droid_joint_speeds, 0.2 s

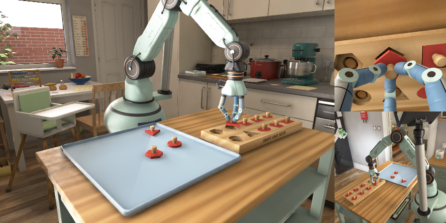R joints -14 25 101 -3 46 -36, 471 115 957, 0 0 -100, 62 78 0, 13, tips 0 -14 146, 14 8 146, -11 6 146. Torso joints 280. Base. Camera 1022 -637 1224, -76 59 -26, 61 79 0

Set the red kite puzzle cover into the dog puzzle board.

[0.00, 0.02, 0.01, 0.00, -0.04, 0.00, 1.00, 0.000, 0.000, 0.000, 0.002, -0.007, -0.003, 0.000, 0.000, 0.000, 0.000, 0.000, 0.000, 0.00]
